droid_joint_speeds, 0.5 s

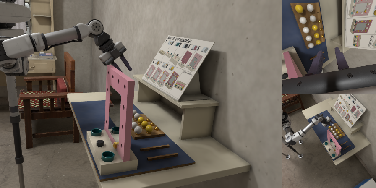R joints 74 106 -70 101 -84 68 -85, 811 -133 293, 62 14 -77, 66 43 61, 31. Torso joints 549. Base. Camera 909 -1170 501, -2 96 -28, 100 4 7

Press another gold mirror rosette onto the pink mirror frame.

[-0.61, 0.06, -0.51, -0.19, -0.19, 0.17, -0.44, 0.72, 0.000, 0.000, 0.000, 0.000]
